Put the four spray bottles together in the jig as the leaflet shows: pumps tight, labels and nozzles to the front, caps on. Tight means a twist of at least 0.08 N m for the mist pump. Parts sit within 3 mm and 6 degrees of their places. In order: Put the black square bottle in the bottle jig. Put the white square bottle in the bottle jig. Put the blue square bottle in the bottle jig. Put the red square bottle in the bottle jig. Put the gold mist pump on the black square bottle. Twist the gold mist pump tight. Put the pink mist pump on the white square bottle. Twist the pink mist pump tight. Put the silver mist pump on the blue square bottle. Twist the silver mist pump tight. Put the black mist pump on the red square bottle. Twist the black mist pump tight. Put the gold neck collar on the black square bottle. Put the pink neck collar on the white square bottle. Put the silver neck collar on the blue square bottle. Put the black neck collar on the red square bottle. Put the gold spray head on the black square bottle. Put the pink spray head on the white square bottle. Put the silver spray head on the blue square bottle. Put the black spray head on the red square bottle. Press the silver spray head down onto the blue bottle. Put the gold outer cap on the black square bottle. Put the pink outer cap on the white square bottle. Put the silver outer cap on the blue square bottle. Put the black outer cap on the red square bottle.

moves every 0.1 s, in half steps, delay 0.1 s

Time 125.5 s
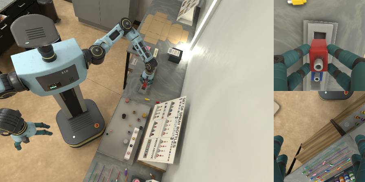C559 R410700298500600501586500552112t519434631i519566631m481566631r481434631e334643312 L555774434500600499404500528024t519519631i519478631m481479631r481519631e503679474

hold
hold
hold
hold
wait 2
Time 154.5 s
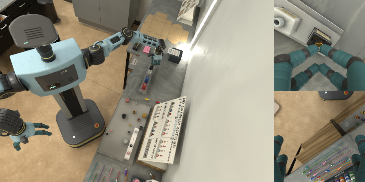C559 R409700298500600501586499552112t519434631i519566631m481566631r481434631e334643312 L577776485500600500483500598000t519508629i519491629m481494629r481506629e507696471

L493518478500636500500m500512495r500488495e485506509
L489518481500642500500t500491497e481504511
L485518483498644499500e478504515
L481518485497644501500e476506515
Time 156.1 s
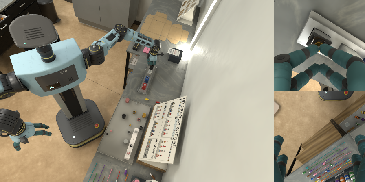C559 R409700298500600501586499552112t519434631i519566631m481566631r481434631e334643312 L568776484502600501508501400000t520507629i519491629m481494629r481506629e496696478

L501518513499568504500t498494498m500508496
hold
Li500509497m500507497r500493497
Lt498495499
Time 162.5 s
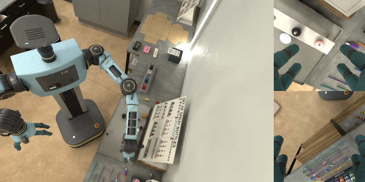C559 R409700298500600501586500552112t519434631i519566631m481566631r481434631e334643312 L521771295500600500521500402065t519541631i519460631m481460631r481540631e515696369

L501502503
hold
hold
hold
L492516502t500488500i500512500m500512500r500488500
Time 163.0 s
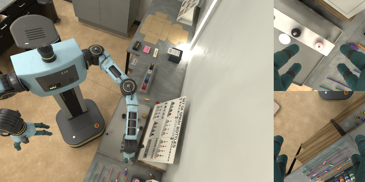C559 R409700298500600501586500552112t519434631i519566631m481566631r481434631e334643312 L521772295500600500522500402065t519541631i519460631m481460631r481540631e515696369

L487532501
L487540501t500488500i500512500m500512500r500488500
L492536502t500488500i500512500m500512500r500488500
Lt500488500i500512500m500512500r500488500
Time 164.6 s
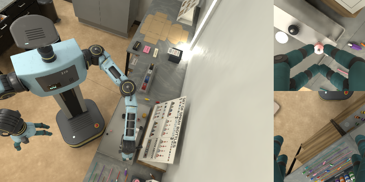C559 R409700298500600501586500552112t519434631i519566631m481566631r481434631e334643312 L519773295500600500522500402011t519513631i519485631m481494628r481506628e514698369

L507394526500486500500t500491496i500514494m500506497r500494497
L517404561500464500500t500492497i500513495m500504498r500496498
L529420598502440501500t500493498i500512496r500497499
L538440628502422501500m500503499e569458620
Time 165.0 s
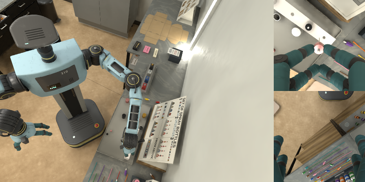C559 R409700298500600501586499552112t519434631i519566631m481566631r481434631e334643312 L521757300501600499534499406011t519513631i519485631m481494628r481506628e521689375

L543458646501412503500e562464634
L543472653501406503500t500494497i500511496m500502499r500498499e551478641
L542480657502402504500t500494498i500509497m500501500r500499500
L542486657503402502500t500495498i500508497m500501500r500500501
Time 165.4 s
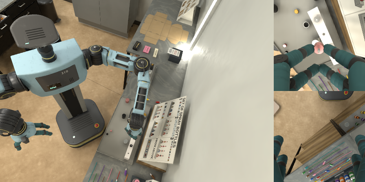C559 R409700298500600501586499552112t519434631i519566631m481566631r481434631e334643312 L528750324501600498575498434012t519513631i519485631m481493628r481507628e532682397

L542490657503402502500r500499500
L544494656503402502500m500501500
L544498656503402502500r500499499
L545500657503402502500t500496498i500508497m500500499r500500499
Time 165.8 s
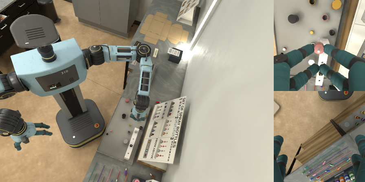C559 R410700298500600501586499552112t519434631i519566631m481566631r481434631e334643312 L535748350500600499599499485012t519513631i519485631m481493629r481507629e534683424

L542502657503402502500
L542502657502402501500
L542504657502402501500t500493498i500511496m500503499r500496499e429532623
L544506656502402501500t500490496i500516493m500508496r500492496e422534611
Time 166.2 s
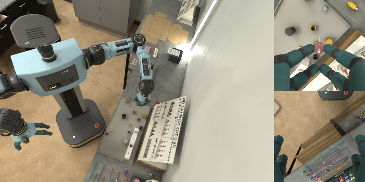C559 R410700298500600501586500552112t519434631i519566631m481566631r481434631e334643312 L543748376500600499591501540012t519514631i519485631m481492628r481508628e527688448

L544508656503402502500t500489496i500518492m500510496r500490496e417530601
L544510656504402501500m500508496r500492496e414528587
L544510658504402501500i500516493m500507497r500493497
L542512657503402499500t500491497i500515494
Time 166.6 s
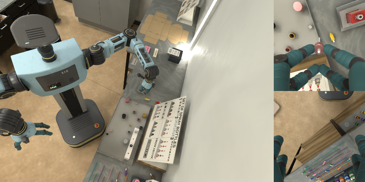C559 R410700298500600501586500552112t519434631i519566631m481566631r481434631e334643312 L550749401500600499556501583011t519513631i519486631m481494628r481506628e513693466

L542514657503400499500m500506498r500494498
L542514657503402499500i500514494r500495498e432514541
L542514657502402501500i500513495m500505498e444514530
L542516657502402501500t500492497i500512495m500504498r500496498e454514522
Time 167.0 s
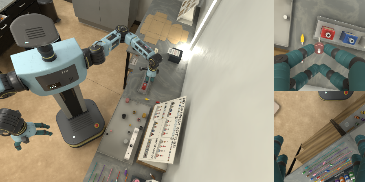C559 R410700298500600501586500552112t519434631i519566631m481566631r481434631e334643312 L558752427500600499502501600011t519513631i519486631m481494628r481506628e500695475

L542518657503402499500t500493498i500511496m500503499r500497499e463510516
L542520657503402499500m500502499r500498499e477508509
L540522653503404499500t500494498i500510496e491506503
L536522638503414499500m500501499r500499499e501508498
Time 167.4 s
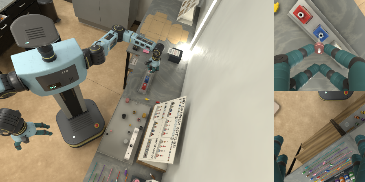C559 R410700298500600501586500552112t519434631i519566631m481566631r481434631e334643312 L565755453499600499448501586012t519513631i519486631m481493628r481507629e493698478

L531524616503428499500t500495498i500508497m500501500r500499500
L521524581504450498500m500501500r500499500
L511524548504470498500
L503516524r500499499
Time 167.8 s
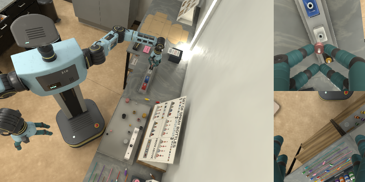C559 R410700299500600501586500552112t519434631i519566631m481566631r481434631e334643312 L570759471499600499420500560012t519514631i519485631m481493629r481507629e494699478

hold
hold
hold
hold
Lt500494498i500510497m500502499r500498500
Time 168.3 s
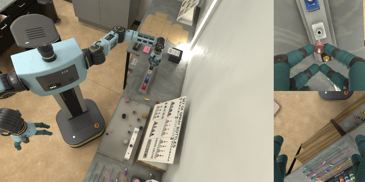C559 R410700298500600501586500552112t519434631i519566631m481566631r481434631e334643312 L571761473500600500418500557012t519514631i519485631m481493629r481507628e495699478

Lr500498499
L497498501500498500500
L497498498i500509496
hold
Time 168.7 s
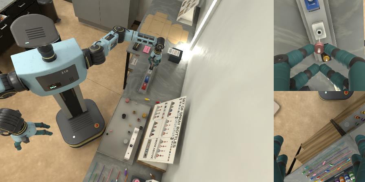C559 R410700298500600501586500552112t519434631i519566631m481566631r481434631e334643312 L571761473500600500417500556012t519514631i519485631m481493629r481507628e495699478

Li500509497m500501500r500499500
hold
Li500510497m500502499
Li500509496r500498499
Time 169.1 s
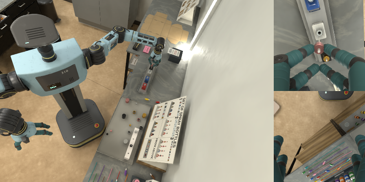C559 R410700298500600501586500552112t519434631i519566631m481566631r481434631e334643312 L571761472500600500417500556012t519513631i519485631m481493629r481507629e495699478

Lm500501499r500499499
L495500497t500495499i500508497r500499500
L491504492t500495498
L489506488t500494497i500510496m500502499r500498499
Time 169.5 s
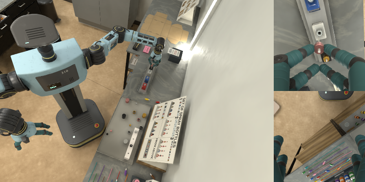C559 R410700298500600501586500552112t519434631i519566631m481566631r481434631e334643312 L570761472500600500417500556012t519514631i519485631m481493628r481508629e494699478

L491508489t500494498i500509497m500501500r500498499
L493510493
L495512497t500493497i500512495m500504498r500496498
L496518499
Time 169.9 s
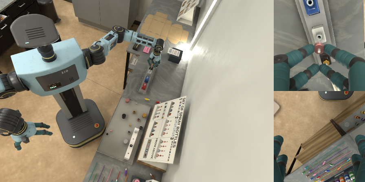C559 R410700298500600501586500552112t519434631i519566631m481566631r481434631e334643312 L569763470500600500417500556012t519513631i519485631m481493629r481507629e494700478

L497528501t500493498i500511496m500503499r500497499
L497538501t500493498i500512496m500503499r500496499
L498544499t500492497i500514495m500505498r500495498
L497546501i500513495e502520494
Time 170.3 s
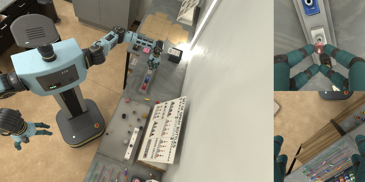C559 R410700298500600501586500552112t519434631i519566631m481566631r481434631e334643312 L569768470500600500417500556012t519513631i519485631m481493628r481506628e494700478

L497542501i500511496m500503499r500497499
L497534501t500494498i500510496m500502499r500498499
L497526501
L497520501m500502499r500499499
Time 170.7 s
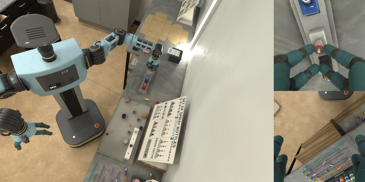C559 R410700298500600501586500552112t519434631i519566631m481566631r481434631e334643312 L569775470500600500417500556012t519513631i519485631m481493629r481507629e495703477

L497516501i500509496m500501499
L499512497500516500500t500495498
L503506495500542500500
L506502492500576500500t500494498i500511496m500503499r500497499e509494497
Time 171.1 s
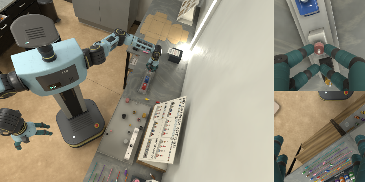C559 R410700298500600501586500552112t519434631i519566631m481566631r481434631e334643312 L569778470500600500420500560012t519513631i519485630m481493628r481507628e495704476

L509502487498608499500t500492497i500513495m500505498r500495498e511496495
L508502481498630499500t500491496i500515494m500507497r500493497e511496495
L505502477500642500500e508494496
L501500477501646498500t500491497e508490498
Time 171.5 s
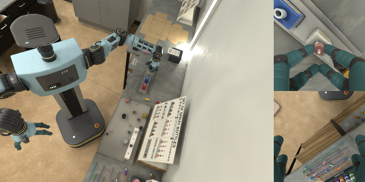C559 R410700298500600500586500552112t519434631i519566631m481566631r481434631e334643312 L571778468500600499469500595011t519513630i519486630m481494628r481506628e497703475

L497500476501646498500t500490497i500516494m500507497r500493497e504490501
L491500477500646500500t500489496i500517493m500508496r500492496e501490503
L487500480500646500500e497490505
L482500483500646500500t500490496i500515494m500507497r500493497e490490508
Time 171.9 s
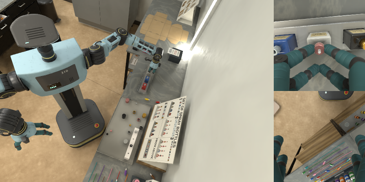C559 R410700298500600501586500552112t519434631i519566631m481566631r481434631e334643312 L571778464500600500550500586011t519513631i519486630m481494628r481506628e498701475

L478500486498646499500e487494508
L476500489500646500500i500514495m500506498r500494498e485494509
L476502493500646500500t500491497i500513495r500495498e485492509
L474502500500646500500m500505498e483488511
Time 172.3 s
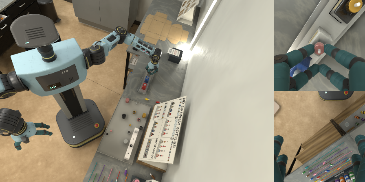C559 R410700298500600501586500552112t519434631i519566631m481566631r481434631e334643312 L568778462500600500598500519011t519513631i519486630m481494628r481506628e496700476

L475500505499644502500e483486511
L477500509499644502500t499492498i500512496m500504498r500496498e485490509
L480502513499646502500e485488509
L482502517498646499500t500493497i500511496m500503498r500497498e485490509
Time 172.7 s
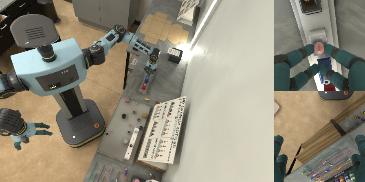C559 R409700298500600501586500552112t519434631i519566631m481566631r481434631e334643312 L564778463500600501580500440011t519513631i519485631m481494628r481506628e494698478

L485502519498646499500t500494498i500510497m500502499r500498499e488492507
L490500522500646500500t500495498i500509497m500501500r500499500e492494504
L495502523500646500500e496494502
L501502524500644500500e500498500
